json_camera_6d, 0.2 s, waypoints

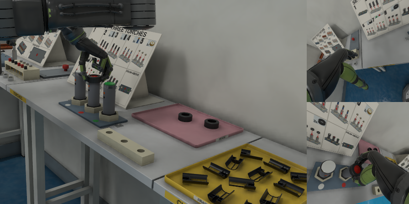R -196 -82 1184, -7 95 31, 95 -3 31, 40, tips 13 19 124, 25 74 126, 7 74 125, -10 43 56, -22 42 51. L -566 -213 1316, -6 95 30, -46 24 -85, 96, tips 15 12 123, 21 -106 124, 4 -106 125, -13 -107 122, -28 -104 102. Base. Camera 422, 7 -95 -31
{"right": {"position": [-0.196, -0.082, 1.184], "rotation": [-0.306, -0.313, 0.899, 0.949, -0.029, 0.313], "gripper": 0.040, "thumb": [0.013, 0.019, 0.124], "index": [0.025, 0.074, 0.126], "middle": [0.007, 0.074, 0.125], "ring": [-0.010, 0.043, 0.056], "little": [-0.022, 0.042, 0.051]}, "left": {"position": [-0.566, -0.213, 1.316], "rotation": [0.885, 0.194, -0.424, -0.462, 0.243, -0.853], "gripper": 0.096, "thumb": [0.015, 0.012, 0.123], "index": [0.021, -0.106, 0.124], "middle": [0.004, -0.106, 0.125], "ring": [-0.013, -0.107, 0.122], "little": [-0.028, -0.104, 0.102]}, "base": [0.000, 0.000, 0.000]}

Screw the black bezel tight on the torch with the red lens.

{"right": {"position": [-0.196, -0.081, 1.184], "rotation": [-0.198, -0.314, 0.929, 0.978, 0.006, 0.210], "gripper": 0.025, "thumb": [0.019, 0.040, 0.120], "index": [0.023, 0.062, 0.123], "middle": [0.006, 0.064, 0.122], "ring": [-0.010, 0.042, 0.056], "little": [-0.021, 0.041, 0.051]}, "left": {"position": [-0.566, -0.212, 1.317], "rotation": [0.885, 0.194, -0.424, -0.462, 0.242, -0.853], "gripper": 0.096, "thumb": [0.015, 0.012, 0.123], "index": [0.021, -0.106, 0.124], "middle": [0.004, -0.106, 0.125], "ring": [-0.013, -0.107, 0.122], "little": [-0.028, -0.104, 0.102]}, "base": [0.000, 0.000, 0.000]}
